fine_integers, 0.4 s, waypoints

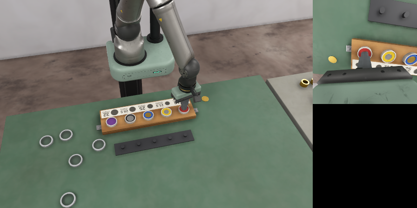R 399 175 43, 0 0 -100, 23 -97 0, 0. Base. Camera 1066 -98 919, -62 14 -77, 22 98 0
39880,17492,4327,-31212,-3557,-54,0,0,0,0

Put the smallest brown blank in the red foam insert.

39880,17491,4930,-31212,-3551,-43,39,0,-1,0
